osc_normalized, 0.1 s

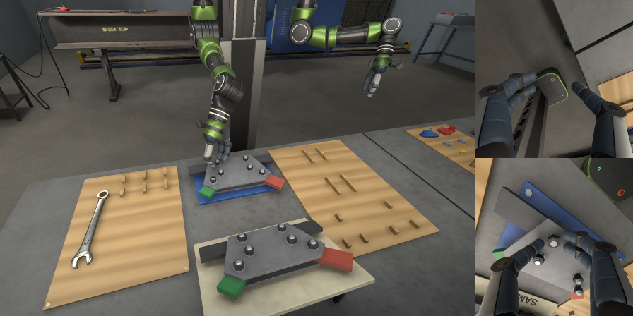R 520 -267 54, 5 1 -100, -64 76 -2, 29, tips 0 -24 146, 12 22 147, -12 22 147. L 349 452 164, -1 0 -100, 83 -56 0, 55, tips 0 37 146, 12 -35 146, -12 -36 146. Base. Camera 1085 -387 537, -73 25 -63, 29 96 4

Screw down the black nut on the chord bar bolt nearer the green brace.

[0.002, -0.005, 0.004, -0.002, 0.003, 0.086, 0.67, 0.000, 0.036, 0.000, 0.000, -0.031, -0.001, 0.000, -0.030, 0.000, 0.000, 0.000, 0.000, 0.000, 0.000, 0.000, 0.12, 0.000, 0.000, 0.000, 0.000, 0.000, 0.000, 0.000, 0.000, 0.000, 0.000, 0.000, 0.000]
